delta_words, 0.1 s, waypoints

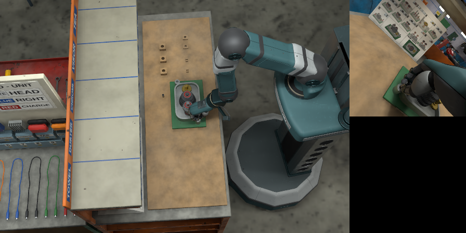R 27 1746 695, 0 100 0, -100 0 -3, 1, tips 15 39 124, 24 57 125, 6 54 125. Camera 1827, -4 93 37, 100 4 0

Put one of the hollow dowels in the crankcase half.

R down 5 tipaway 0 close 1t501504498i500498499m500498499
